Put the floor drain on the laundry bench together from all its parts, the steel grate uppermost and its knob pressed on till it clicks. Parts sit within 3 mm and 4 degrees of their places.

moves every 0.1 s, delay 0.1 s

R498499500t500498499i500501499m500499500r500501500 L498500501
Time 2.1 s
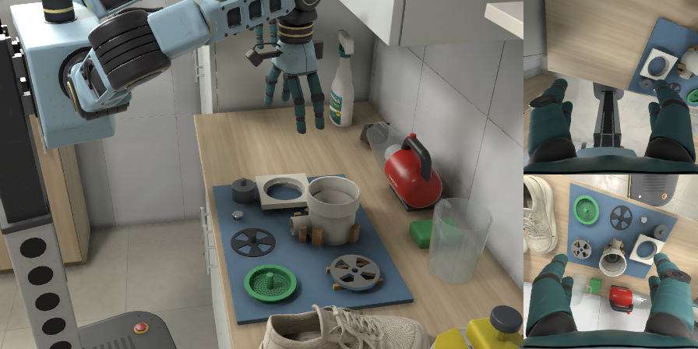C532 R512618491500600500458500591112t519434631i519566631m481566631r481434631e449574447 L494616591500600500542500409112t519566631i519434631m481434631r481566631e432588627

Rt500487494i500512494m500498500r500502500
Rt500477487i500516492m500486504r500514504
Rt500478485i500516491m500483504r500517504
Rt500487490i500515490m500483504r500517504 L498499500
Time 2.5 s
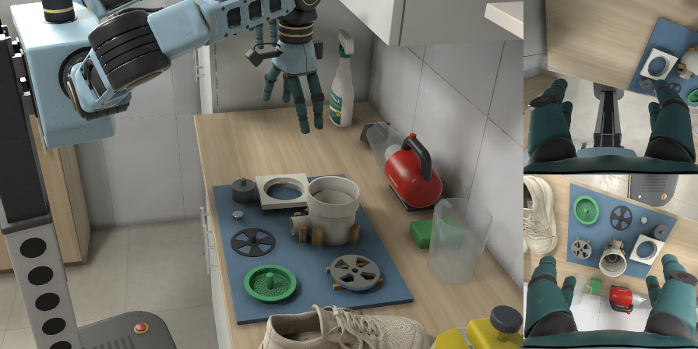C532 R512618490500600500458500591112t519416622i519577626m481559633r481441633e449574447 L494616591500600500542500409112t519566631i519434631m481434631r481566631e432588627

Ri500512491m500483502r500517502
Ri500509493m500484501r500516501
Rm500487500r500513500
Rm500490499r500510499
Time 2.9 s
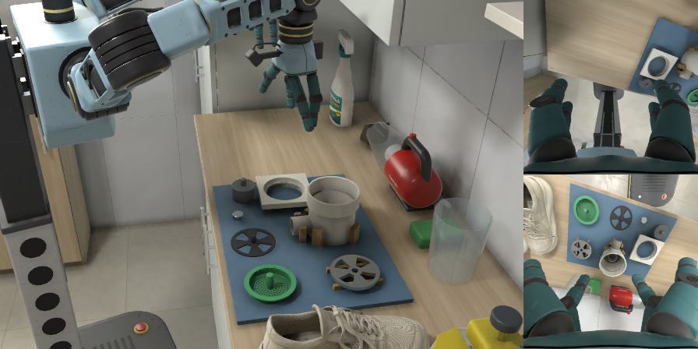C532 R512618490500600500458500591112t519408615i519591616m481537636r481463636e449574447 L494616591500600500542500409112t519566631i519434631m481434631r481566631e432588626

Rm500493499r500507499
Rm500494498r500506498
Rm500494498r500506498
Rm500494498r500506498
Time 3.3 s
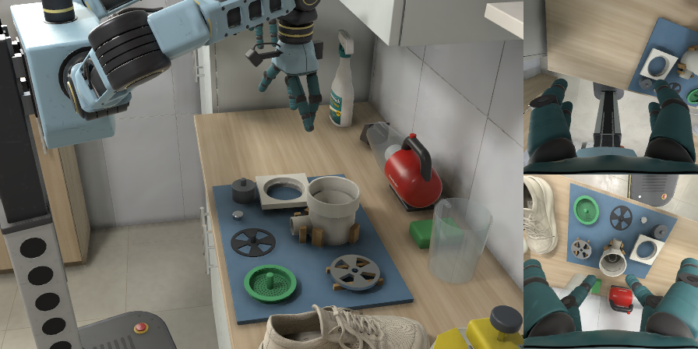C532 R512618490500600500458500591112t519408615i519592615m481529635r481471635e449574447 L494616591500600500542500409112t519566631i519434631m481434631r481566631e432588626

Rm500494498r500506498
Rm500495498r500505498
Rm500496498r500504498
hold
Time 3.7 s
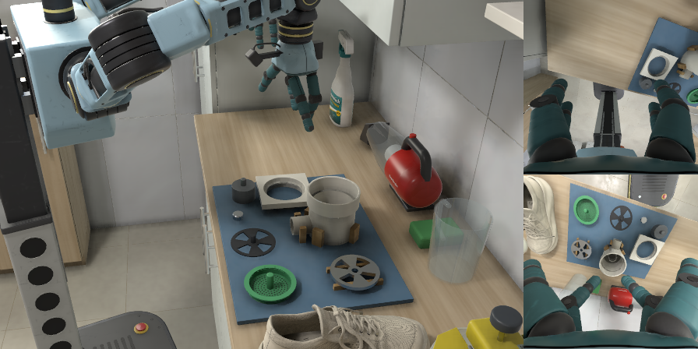C532 R512618490500600500458500591112t519408615i519592615m481522631r481478631e449574447 L494616591500600500542500409112t519566631i519434631m481434631r481566631e432588626

R497499501
hold
R497499501
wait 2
R494505505500498500500
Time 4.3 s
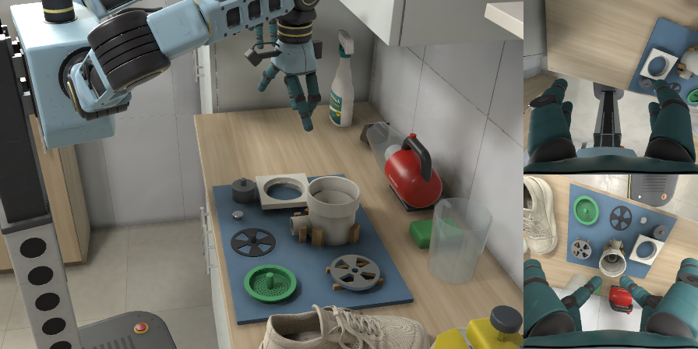C532 R511618491500600500458500591112t519408615i519592615m481521631r481479631e449574447 L494616591500600500542500409112t519566631i519434631m481434631r481566631e432588626

R490512511500495500500
R485525520500490500500
R481536527500486500500
R477544533500483500500
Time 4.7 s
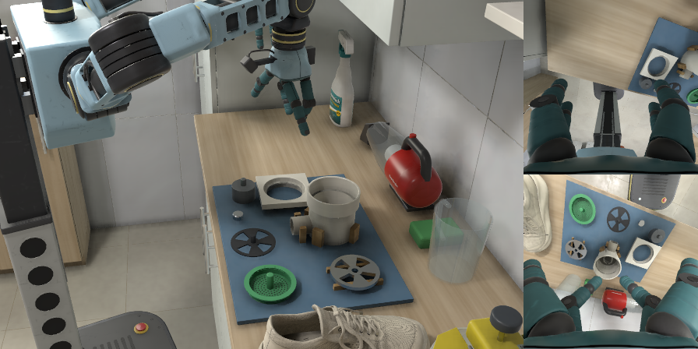C532 R508624495500600500451500587112t519408615i519592615m481521631r481479631e449575446 L494615591500600500542500409112t519566631i519434631m481434631r481566631e432588626

R475548536501482500500
R475549537501482500500
R475550538501481500500
R475550538501481500500
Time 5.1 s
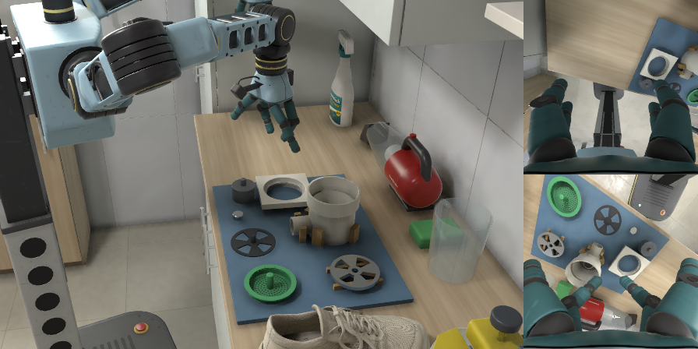C532 R501641507500600499434501575112t519408615i519592615m481521631r481479631e453577447 L494616591500600500542500409112t519566631i519434631m481434631r481566631e432588626

R474550537501481500500
R474550537502481500500
R475550537502481500500
R476549536502481500500
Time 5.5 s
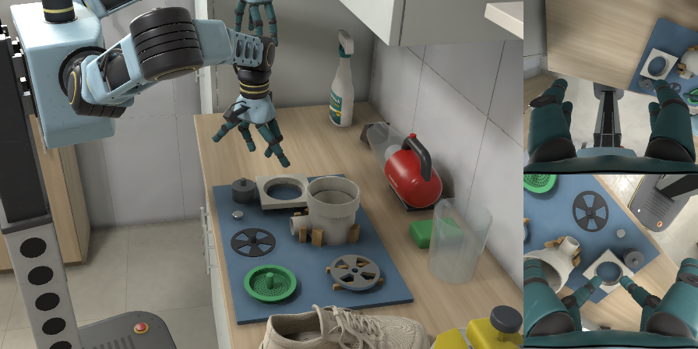C532 R493658520500600499419501558112t519408615i519592615m481521631r481479631e461575455 L494616591500600500542500409112t519566631i519434631m481434631r481566631e432588626

R477547533502482500500e531504540
R481541527502485500500e528511532
R485533521502488500500e524517522
R490522513e516515512
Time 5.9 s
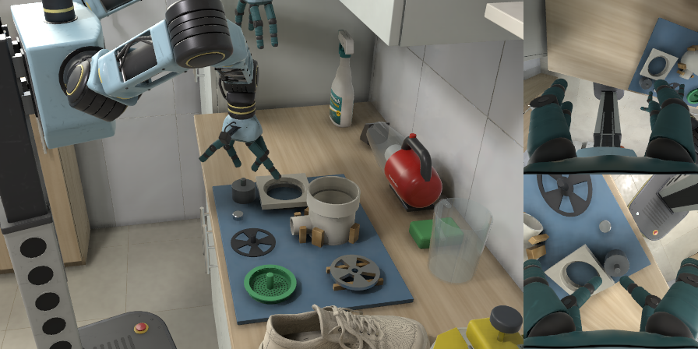C532 R486674531500600499409500541112t519408615i519592615m481521631r481479631e472575469 L494616591500600500542500409112t519566631i519434631m481434631r481566631e432588626

R494512507501496499500e509510506
Re504505502
hold
hold
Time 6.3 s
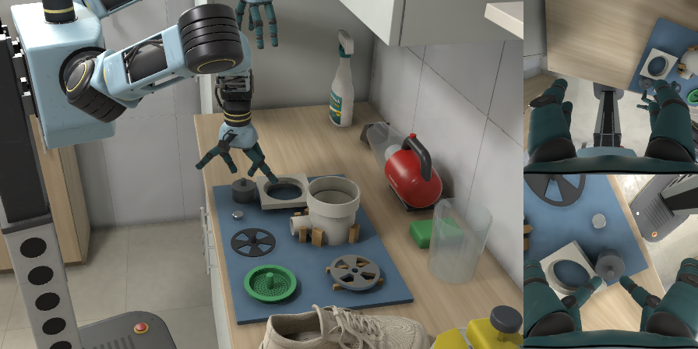C532 R484679533501600500407501536112t519408615i519592615m481521631r481479631e476579472 L494615591500600500542500409112t519566631i519434631m481434631r481566631e432588626

R499500500
hold
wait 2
R499504501
R499508501500500501500
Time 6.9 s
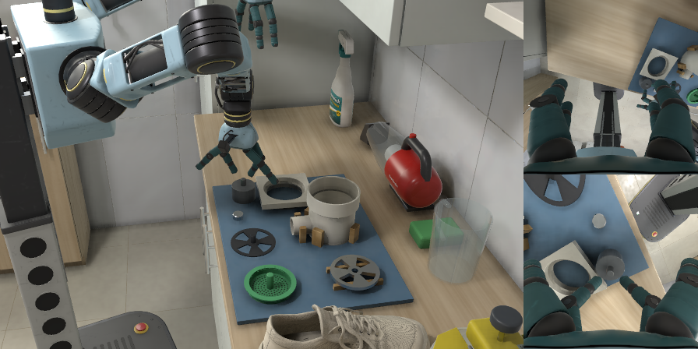C532 R485679533500600500407500536112t519408615i519592615m481521631r481479631e476579472 L494616591500600500542500409112t519566631i519434631m481434631r481566631e432588626

R500512500
R500512500
R499510500
R498507501
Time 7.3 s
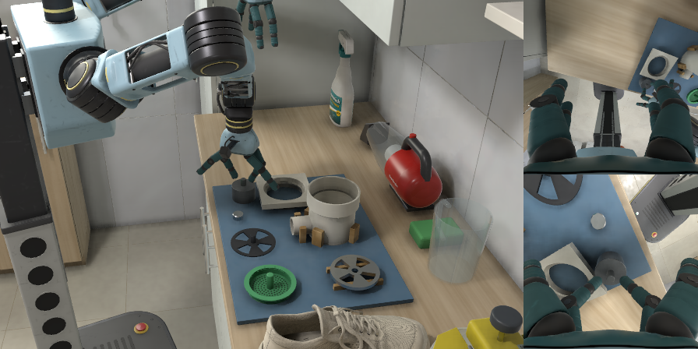C532 R485683533499600500407499536112t519408615i519592615m481521631r481479631e478580473 L495616591500600500542500409112t519566631i519434631m481434631r481566631e432588626

hold
hold
hold
R499499500m500492500r500507500
Rm500491500r500509500
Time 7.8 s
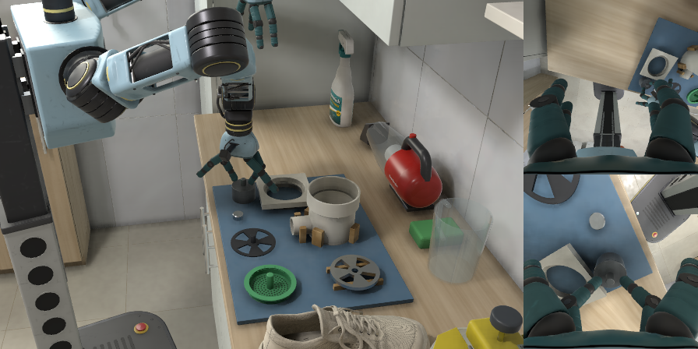C532 R485685533499600500407499536112t519408615i519592615m481521631r481479631e478581475 L494616591500600500542500409112t519566631i519434631m481434631r481566631e432588626

hold
Rr500504500
Rr500503500
Rm500497499r500504499
Rm500496499r500506498
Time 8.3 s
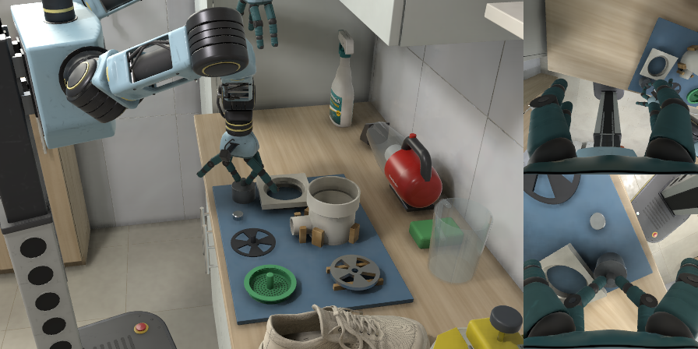C532 R485684533499600500407499536112t519408615i519592615m481514632r481486632e478581474 L494616591500600500542500409112t519566631i519434631m481434631r481566631e432588626

Rm500495498r500507497
Rm500494498r500507497
Rm500493497r500507497
Rm500492497r500507497
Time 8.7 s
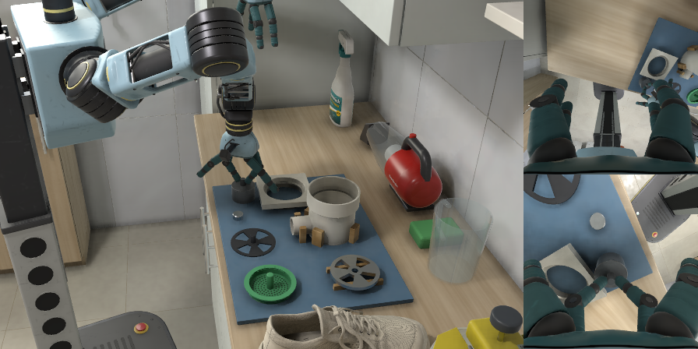C532 R485684533499600500407499536112t519408615i519592615m481513631r481487631e478581474 L494616591500600500542500409112t519566631i519434631m481434631r481566631e432588626

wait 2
R498492500
R496482499
R494465495
R492451491
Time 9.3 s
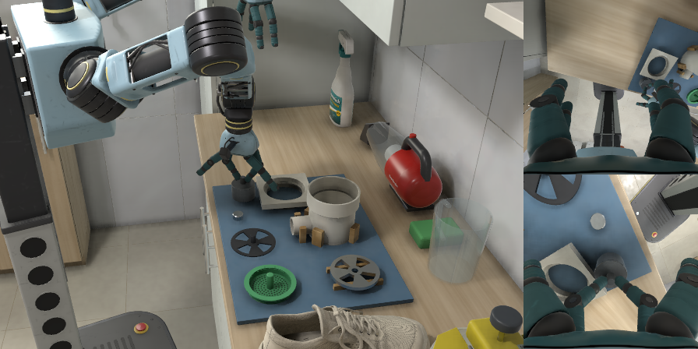C532 R485682533499600500407500536112t519408615i519592615m481513631r481487631e477580473 L495616591500600500542500409112t519566631i519434631m481434631r481566631e432588626

R491442487
R493439484
R505443479499499500500
R519450474e479512466
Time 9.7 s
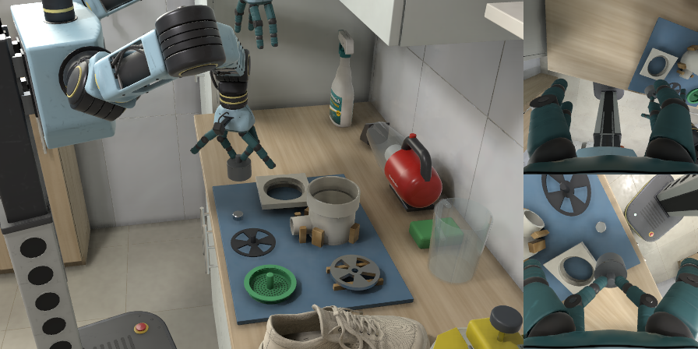C532 R483664529500600501407500536112t519408615i519592615m481513631r481487631e467576461 L494615591500600500542500409112t519566631i519434631m481434631r481566631e432588626

R536462471
R547474469 L499500501
R554485469
R557492470
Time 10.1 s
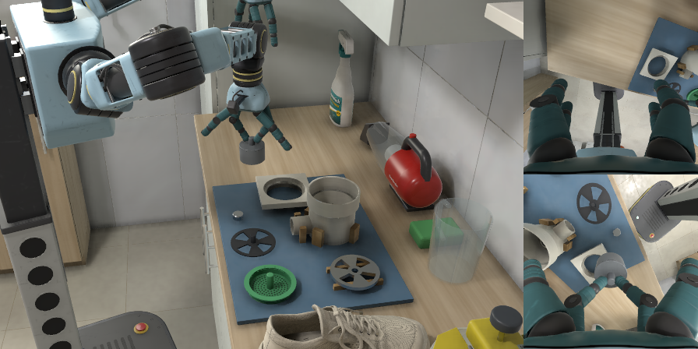C532 R495649518500600501406499535112t519408615i519592615m481513631r481487631e461582450 L494616591500600500542500409112t519566631i519434631m481434631r481566631e432588626

R558496471
R559498472
R560501471
R558504472
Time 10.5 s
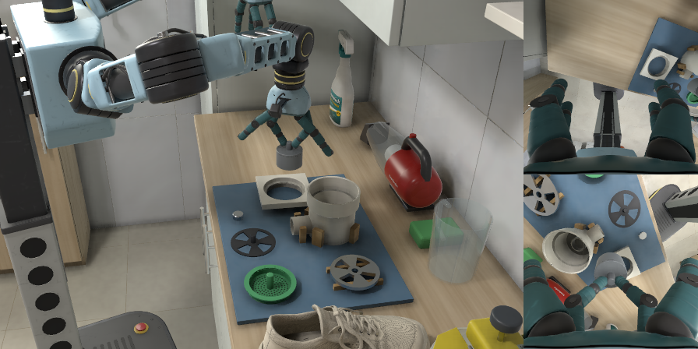C532 R513647509499600501406499535112t519408615i519592615m481513631r481487631e463582452 L494616591500600500542500409112t519566631i519434631m481434631r481566631e432588627

R549511476
R537520482
R521530490
R509536495e510513504
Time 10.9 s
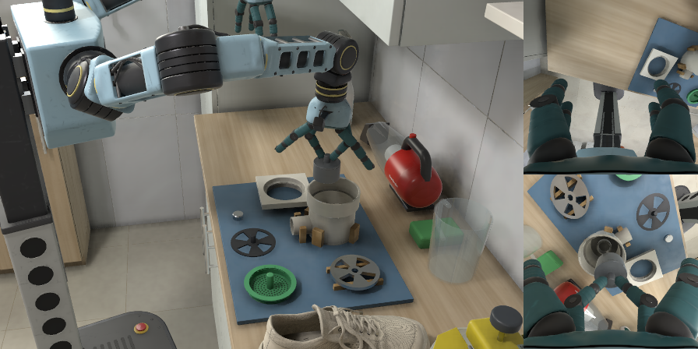C532 R531651500498600500406498535112t519408615i519592615m481513631r481487631e469583457 L495616591500600500542500409112t519566631i519434631m481434631r481566631e432588627

R502539498500500498500
R499539499
R498537500
R498532500
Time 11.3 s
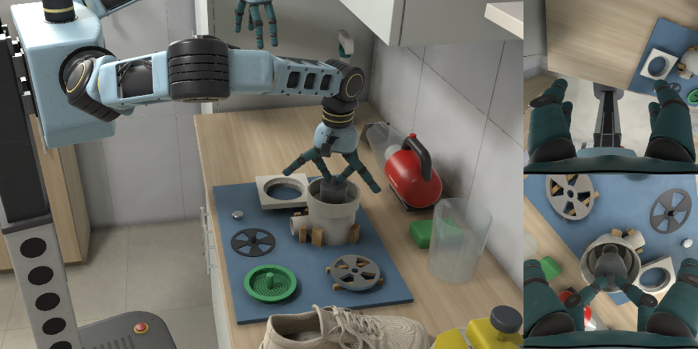C532 R534666499500600500406500535112t519408615i519592615m481513631r481487631e473588459 L494615591500600500542500409112t519566631i519434631m481434631r481566631e432588627

R498523500
R499513500
hold
hold
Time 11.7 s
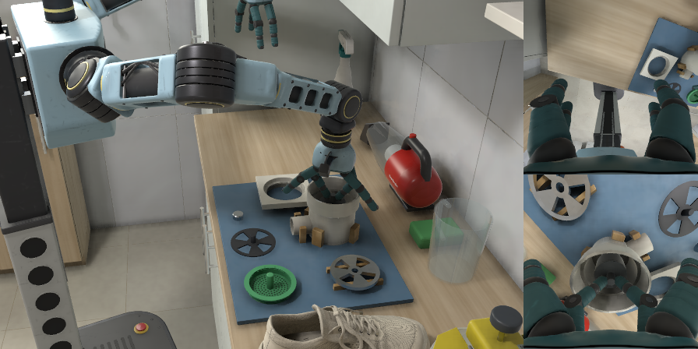C532 R533674499500600500406500535112t519408615i519592615m481513631r481487631e474589460 L495616591500600500542500409112t519566631i519434631m481434631r481566631e432588627

R498499501
hold
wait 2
R498503501
R498508502500501500500
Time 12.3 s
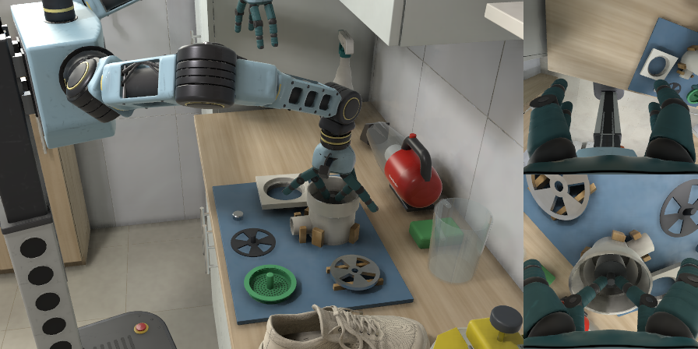C532 R534674499500600500406500535112t519408615i519592615m481513631r481487631e474589460 L494616591500600500542500409112t519566631i519434631m481434631r481566631e432588627

R498514502
R498517502
R498516501
R498515501
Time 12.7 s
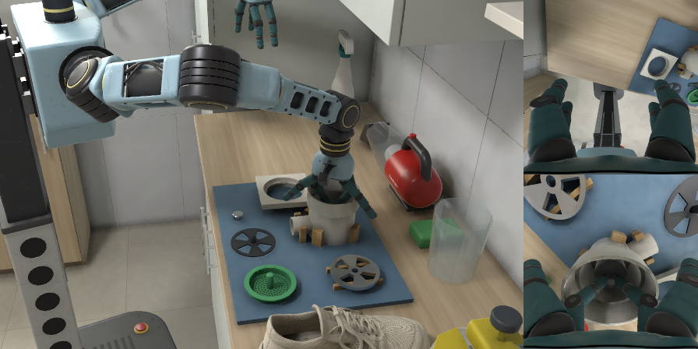C532 R533679500500600500407500536112t519408615i519592615m481513631r481487631e475590461 L494616591500600500542500409112t519566631i519434631m481434631r481566631e432588627

R498510500
R498507500
hold
hold
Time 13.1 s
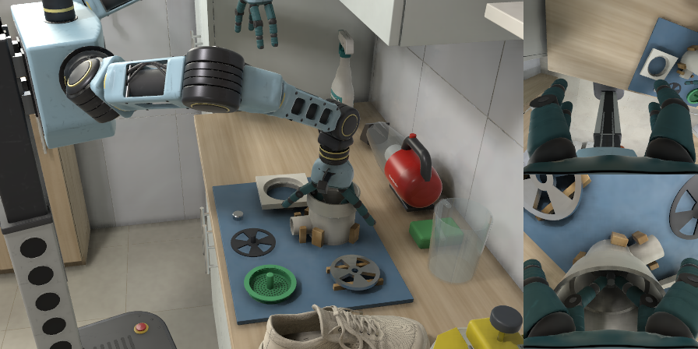C532 R533683500500600500407500536112t519408615i519592615m481513631r481487631e477592462 L494616591500600500542500409112t519566631i519434631m481434631r481566631e432588627

hold
Rm500502500r500498500
Rm500503500r500497500
Rm500504500r500497500
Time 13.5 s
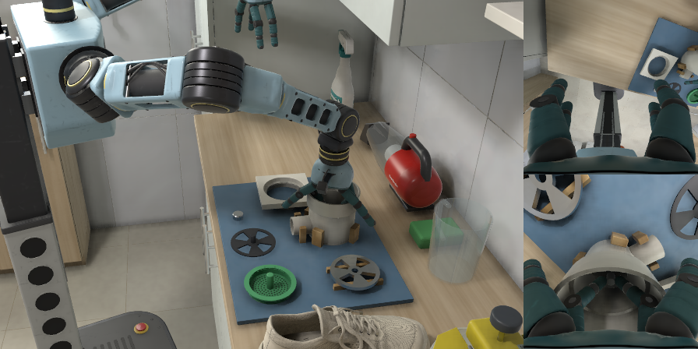C532 R533683500500600500407500536112t519408615i519592615m481514631r481485631e477592462 L494616591500600500542500409112t519566631i519434631m481434631r481566631e432588627

Rm500504500
Rr500501500
Rm500502500
Rm500499500
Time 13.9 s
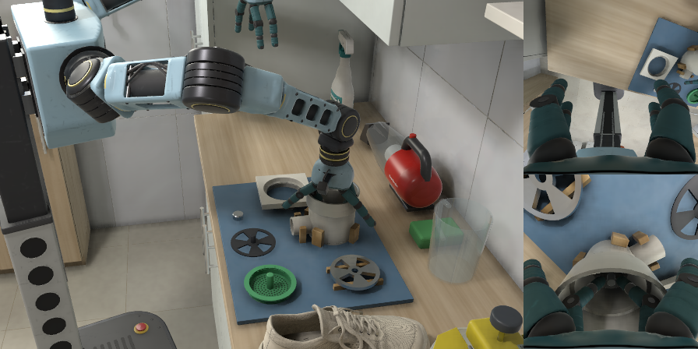C532 R533684500500600500407500536112t519408615i519592615m481517631r481485631e477592462 L495616591500600500542500409112t519566631i519434631m481434631r481566631e432588627

Rm500497500
Rm500496500
Rm500496500
hold
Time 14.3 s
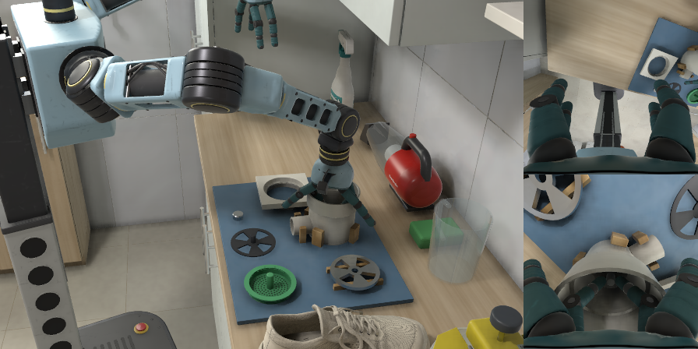C532 R533683500500600500407500536112t519408615i519592615m481513631r481485631e477592462 L494616591500600500542500409112t519566631i519434631m481434631r481566631e432588627

Rm500498500r500501500
Rm500499500r500502499
Rm500501500r500503499
Rm500502499r500504498
Rm500503499
Rm500503499
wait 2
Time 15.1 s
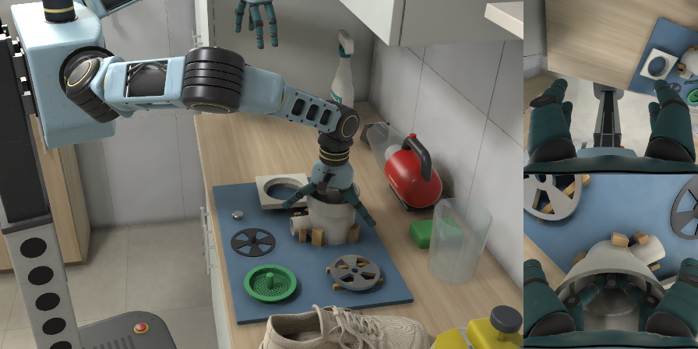C532 R533684500500600500407500536112t519408615i519592615m481516631r481487630e477592462 L495616591500600500542500409112t519566631i519434631m481434631r481566631e432588627

Rm500496501r500497502
Rm500493501r500497503
hold
Rm500494500r500499502
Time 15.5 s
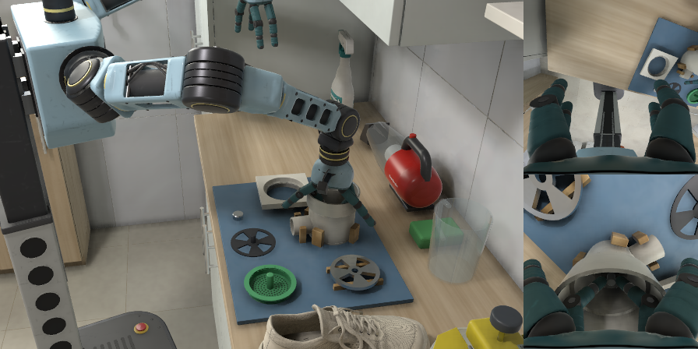C532 R533683500500600500407500536112t519408615i519592615m481514631r481485631e477592462 L494616591500600500542500409112t519566631i519434631m481434631r481566631e432588627

Rm500496500r500501500
Rm500499499r500504498
Rm500503498r500506497
Rm500507499
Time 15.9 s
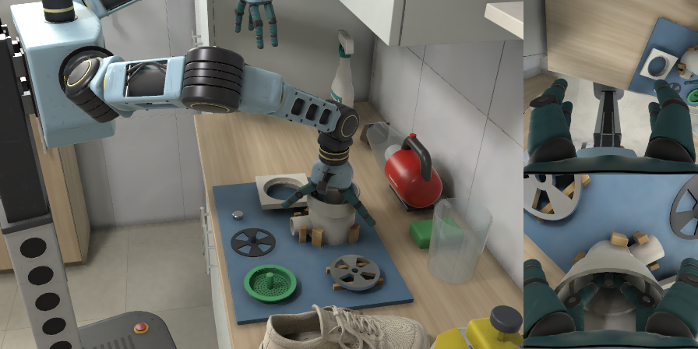C532 R533683500500600500407500536112t519408615i519592615m481511632r481484633e477592462 L494616591500600500542500409112t519566631i519434631m481434631r481566631e432588627

Rm500506499r500505497
Rm500505498r500504497
Rm500497500r500498500
Rm500494501r500496502
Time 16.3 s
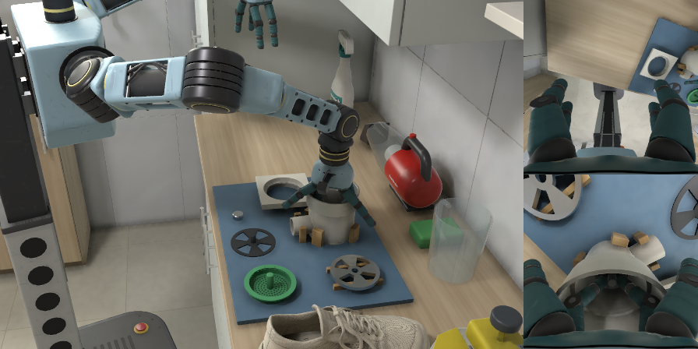C532 R533684500500600500407500536112t519408615i519592615m481517631r481488630e477592462 L495616591500600500542500409112t519566631i519434631m481434631r481566631e432588627

Rr500494503
Rm500493501r500496503
Rm500497500r500496501
Rm500502500r500500499
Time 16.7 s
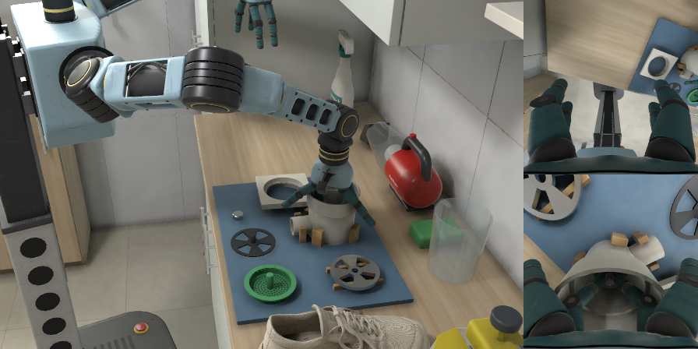C532 R533683500500600500407500536112t519408615i519592615m481512632r481483632e477592462 L494615591500600500542500409112t519566631i519434631m481434631r481566631e432588627

Rm500507499r500502498
Rr500503499
Rm500503499r500502499
hold
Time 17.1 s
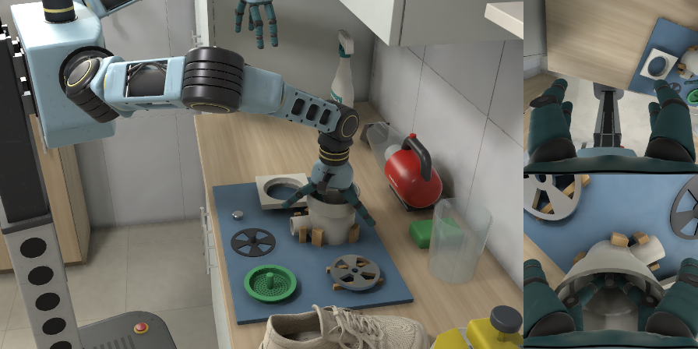C532 R533683500500600500407500536112t519408615i519592615m481515631r481483632e477592462 L495616591500600500542500409112t519566631i519434631m481434631r481566631e432588627

hold
Rm500500501
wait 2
R498492501
R498484500
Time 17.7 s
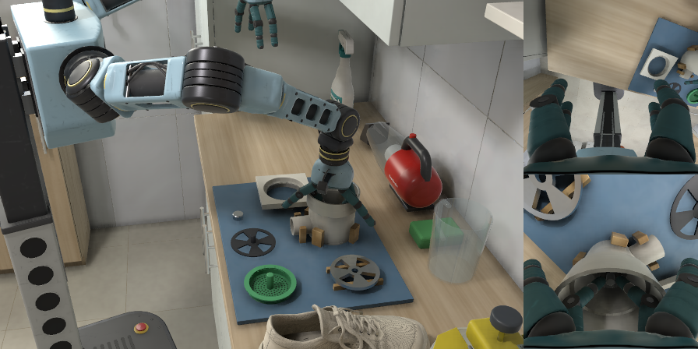C532 R533683500500600500407500536112t519408615i519592615m481515632r481485631e477592462 L494616591500600500542500409112t519566631i519434631m481434631r481566631e432588627

R498471500m500501499
R498462500
R499460501m500500499e493492495
R499465501
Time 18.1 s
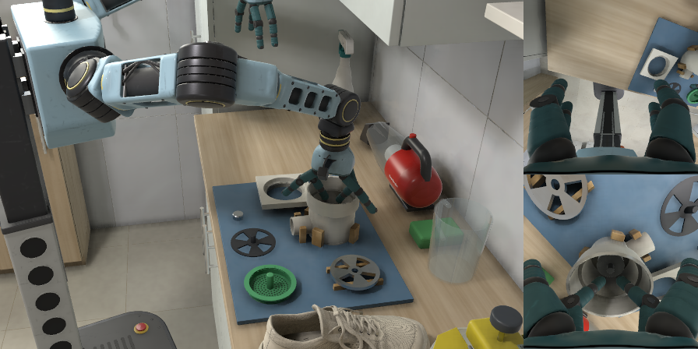C532 R533673500500600500407500536112t519408615i519592615m481516631r481485631e474589460 L494616591500600500542500409112t519566631i519434631m481434631r481566631e432588627

R499476501
R499486500
hold
R498497500
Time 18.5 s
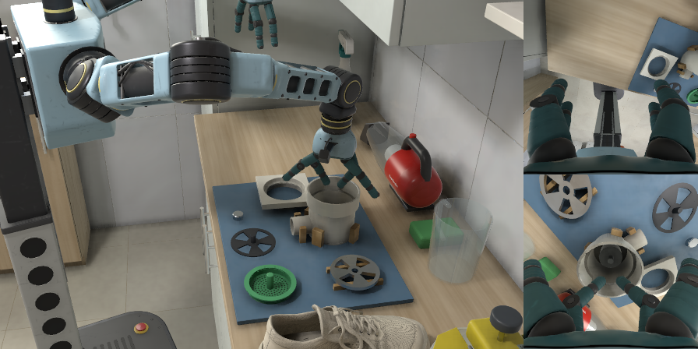C532 R533666500500600500407500536112t519408615i519592615m481515631r481485631e472587459 L494616591500600500542500409112t519566631i519434631m481434631r481566631e432588627

hold
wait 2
R494497496t500529515i500462516m500505500r500495500
R489494489501500499500t500538516
R480489477503500498500
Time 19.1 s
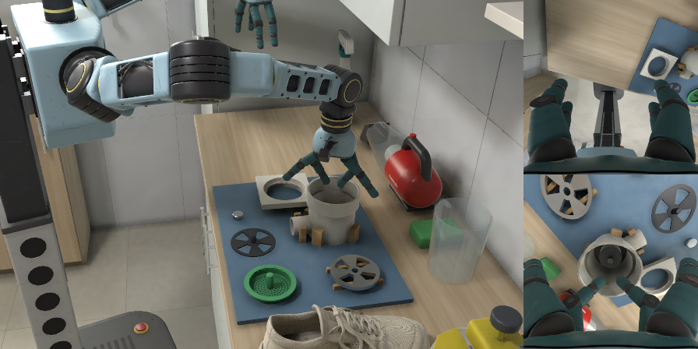C532 R533665499500600500407500536112t519415620i519585620m481516631r481484631e472587458 L494616591500600500542500409112t519566631i519434631m481434631r481566631e432588627

R473487467505500498500t500518503i500481503
R470488465505500499500t500513500i500486501
R472492470505500499500t500512500i500487500
R475495476504499499500t500511500i500488500e476599478
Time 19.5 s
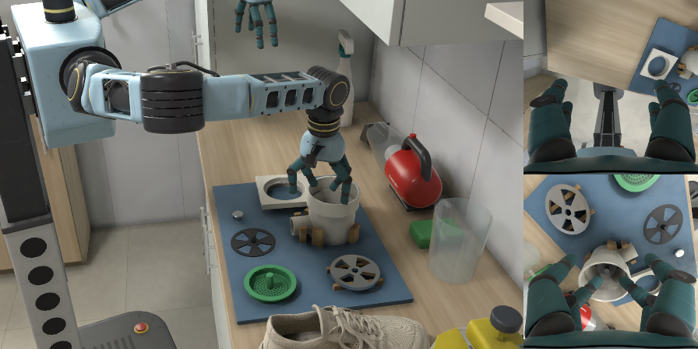C532 R526661490503600505407501536085t519450631i519551631m481520631r481480631e461596444 L494615591500600500542500409112t519566631i519434631m481434631r481566631e432588627

R474500476504499499500t500512500i500488500e475605493
R468507465504500499500t500512500i500488500e464584498
R464517458505501499500t500512500i500488500e452558496
R463527456505501499500t500512500i500488500e445535492
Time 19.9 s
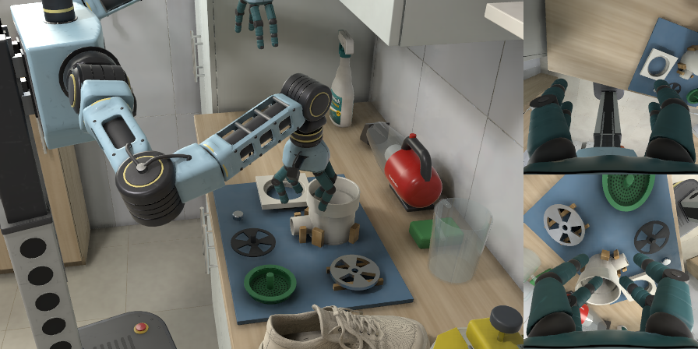C532 R517661481505599512406501535055t519465631i519536631m481520631r481480631e451630438 L495616591500600500542500409112t519566631i519434631m481434631r481566631e432588627

R467536461505501499500t500511500i500488500e446518491
R473541467505501499500t500503499i500495499m500494499r500506499e451514495
R479540475504500499500t500511496i500482494m500481493r500519493
R485535482503500499500t500504499i500494499m500496499r500505499
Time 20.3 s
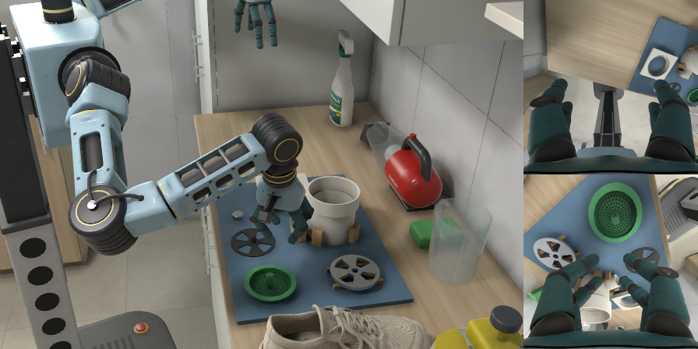C532 R506672468508598520407500536030t519478631i519524631m481519631r481481631e432641437 L494615591500600500542500409112t519566631i519434631m481434631r481566631e432588627

R490525489502500499500t500512497i500484495m500488495r500512495
R494515494501500499500t500497502i500505502m500511503r500489503
R496507498
Ri500508503
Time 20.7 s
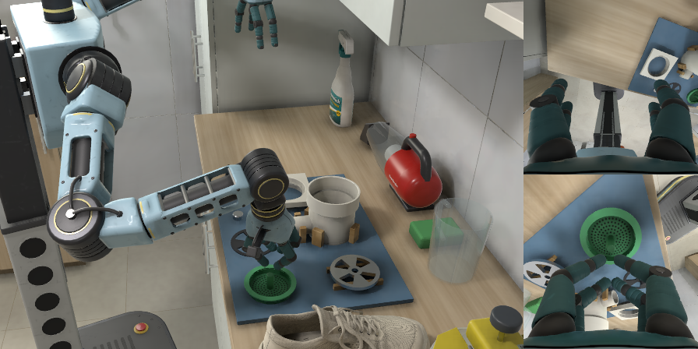C532 R502682463509597524407500536009t519486629i519512628m481509627r481491628e423645438 L494616591500600500542500409112t519566631i519434631m481434631r481566631e432588627

Rm500505502
hold
hold
R499504500
R499508500
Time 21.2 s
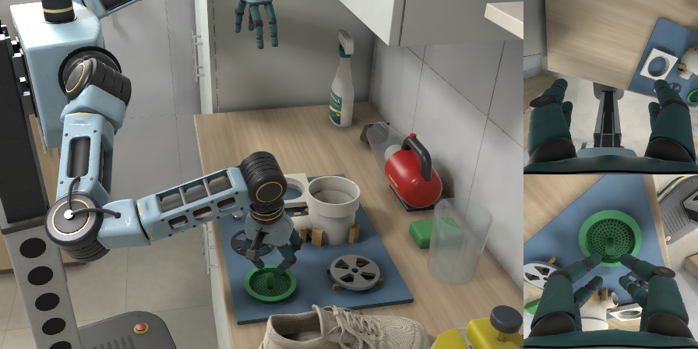C532 R502683463509597524407500536023t519480631i519520631m481520631r481480631e423645438 L494616591500600500542500409112t519566631i519434631m481434631r481566631e432588627

R498511500
R498512501
R499510501
R499507501
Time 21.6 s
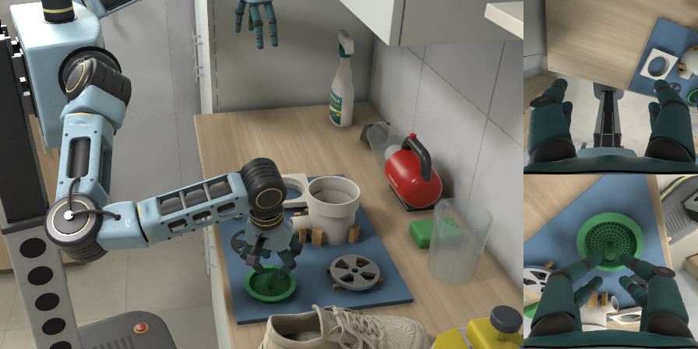C532 R502687463509597524407500536023t519480631i519520631m481520631r481480631e422646438 L494616591500600500542500409112t519566631i519434631m481434631r481566631e432588627

hold
hold
hold
hold
